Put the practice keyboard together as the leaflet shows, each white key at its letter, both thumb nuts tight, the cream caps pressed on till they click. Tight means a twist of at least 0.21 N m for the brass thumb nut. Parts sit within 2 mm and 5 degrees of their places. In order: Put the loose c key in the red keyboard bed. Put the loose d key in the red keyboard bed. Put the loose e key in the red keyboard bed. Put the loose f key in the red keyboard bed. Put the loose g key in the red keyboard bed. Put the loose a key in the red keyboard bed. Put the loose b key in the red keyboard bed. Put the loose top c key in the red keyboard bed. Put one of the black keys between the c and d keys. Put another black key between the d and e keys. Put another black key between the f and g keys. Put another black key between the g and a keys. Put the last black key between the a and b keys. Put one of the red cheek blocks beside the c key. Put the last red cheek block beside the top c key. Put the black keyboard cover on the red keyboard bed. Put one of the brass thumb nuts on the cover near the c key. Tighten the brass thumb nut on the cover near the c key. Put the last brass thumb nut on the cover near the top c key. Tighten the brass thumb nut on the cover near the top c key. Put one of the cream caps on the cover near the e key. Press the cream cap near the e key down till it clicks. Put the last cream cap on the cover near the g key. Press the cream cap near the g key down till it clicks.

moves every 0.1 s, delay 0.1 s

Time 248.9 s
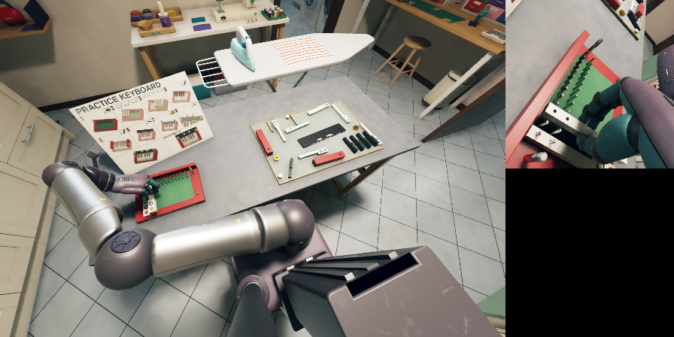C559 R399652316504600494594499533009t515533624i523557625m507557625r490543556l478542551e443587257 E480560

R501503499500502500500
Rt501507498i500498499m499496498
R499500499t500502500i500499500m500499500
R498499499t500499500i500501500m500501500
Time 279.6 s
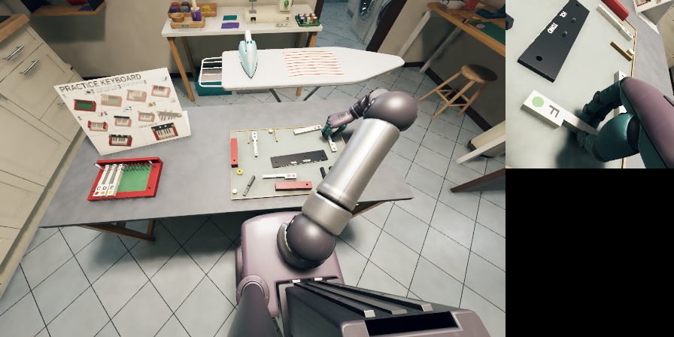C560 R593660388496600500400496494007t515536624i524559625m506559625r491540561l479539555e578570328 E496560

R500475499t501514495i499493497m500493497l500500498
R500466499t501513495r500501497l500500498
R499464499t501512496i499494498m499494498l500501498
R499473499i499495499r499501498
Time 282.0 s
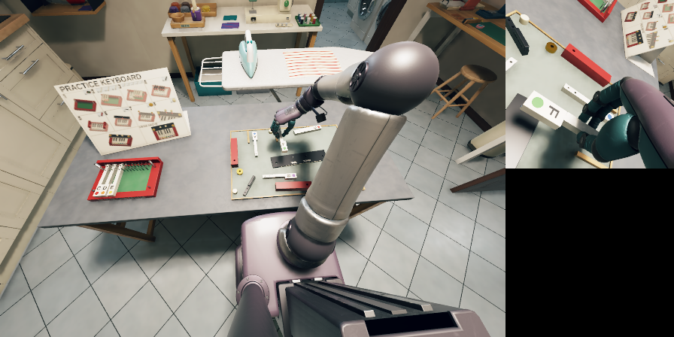C560 R526639373496600498400495494008t515536624i524559625m506559625r490543556l478542551e548538310 E496560

R414495478
R414496478
R413497478499500501500e474495494
R413497478
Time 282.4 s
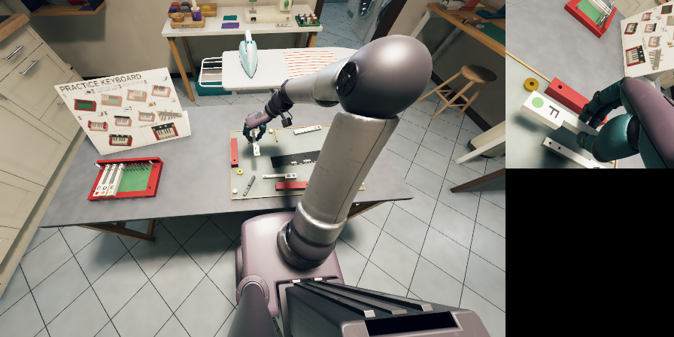C560 R497637367496600498400495494008t515536624i524559625m506559625r490543556l478542551e540534305 E496560

R413498478
R414498478
R414498478
R414498478500500501500
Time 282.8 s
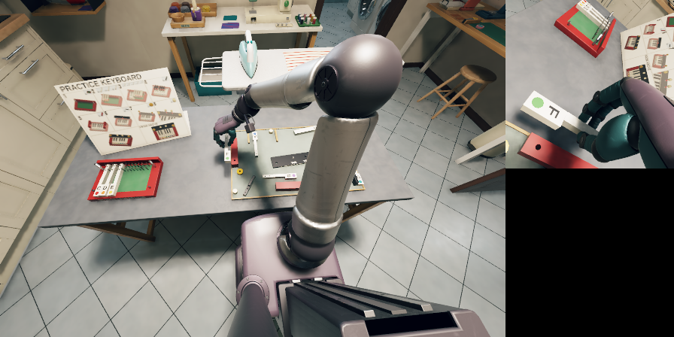C560 R468637361495600497400495494008t515536624i524559625m506559625r490543556l478542551e532534305 E496560

R414498477
R414498478
R414498478500499501500e457514509
R413499478
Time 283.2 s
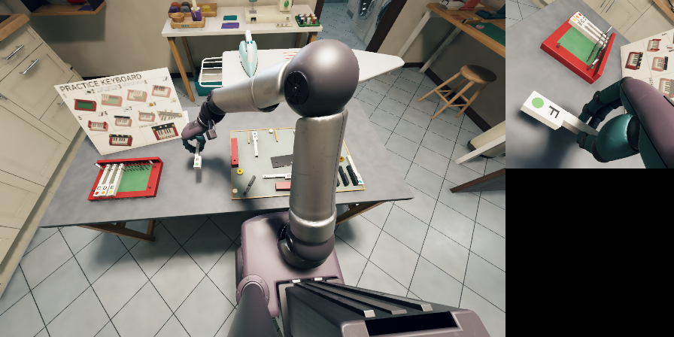C560 R439637354495600496400495493008t515536624i524559625m506559625r490543556l478542551e522537308 E496560

R413499478
R413499478500500501500
R414498479
R414498479
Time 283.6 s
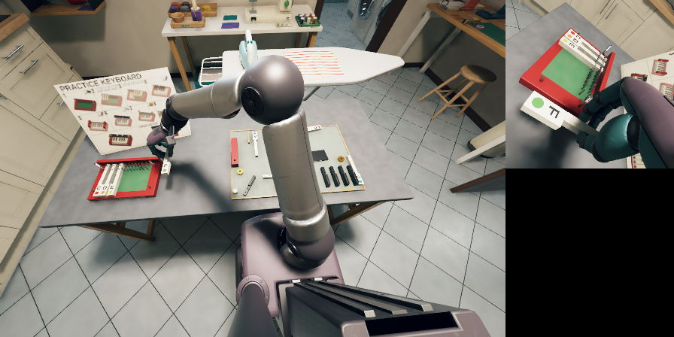C560 R407636347495600496400494493008t515536624i524559625m506559625r490543556l478542551e501544311 E496560

R414498479500500501500
R414498478
R416500479e437545488
R423504481500500500500
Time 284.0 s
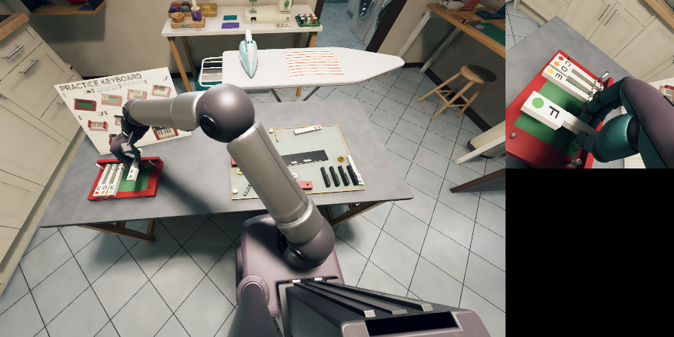C560 R381636341494600495400494492008t515536624i524559625m506559625r490543556l478542551e487553310 E496560

R435510483t500510497i498494498
R457520489
R478526494
R493521498
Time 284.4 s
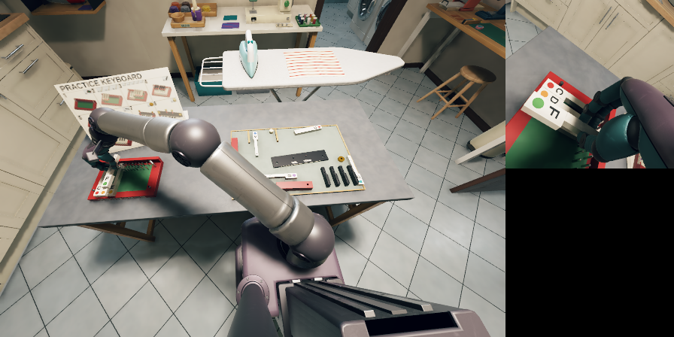C560 R361642336495600495400495492008t515535624i523559625m506559625r490543556l478542551e468571307 E496560

hold
R500503499500500501500
hold
hold
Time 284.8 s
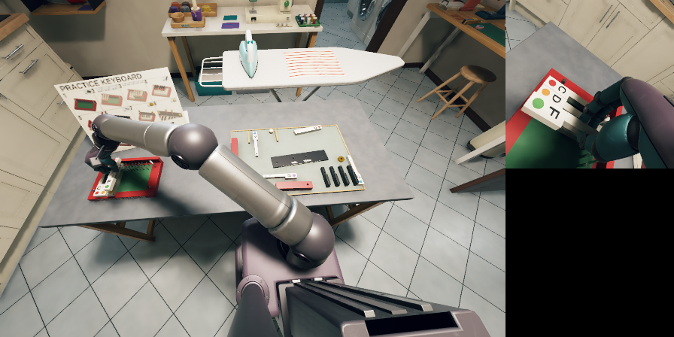C560 R360645336494600495400494492008t515535624i523558625m506559625r490543556l478542551e468572307 E496560

hold
hold
hold
R503499499
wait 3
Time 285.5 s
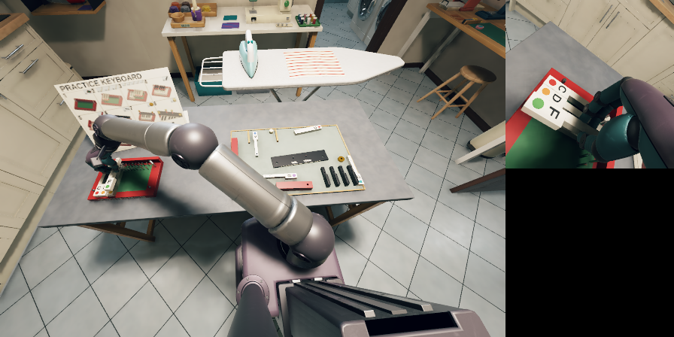C560 R360645336494600495400494492008t515535624i523558625m506559625r490543556l478542551e468572308 E496560

hold
R501502499501501499500
R501506499
R500509499501501498500
R500510499501501498500
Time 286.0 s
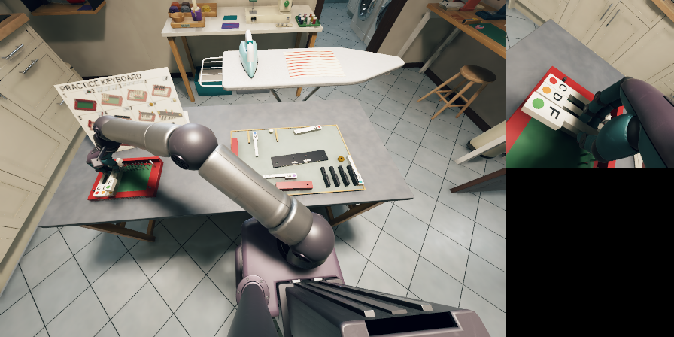C560 R360646336495600496400495493008t515535624i523558625m506559625r490543556l478542551e468572307 E496560

R500508499
R501505499
R501503499
R502503499
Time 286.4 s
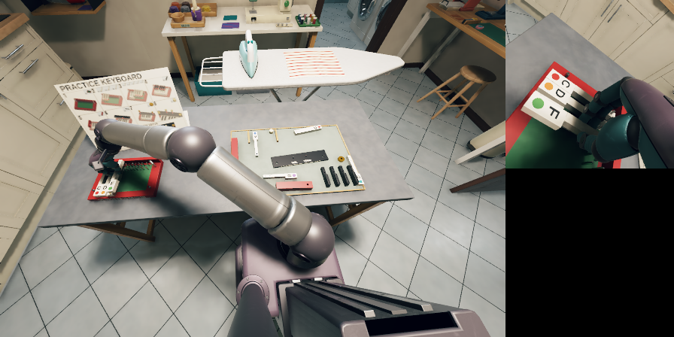C560 R360649336497600496400496494008t515535624i523559625m506559625r490543556l478542551e466574307 E496560

hold
hold
hold
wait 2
R502499499
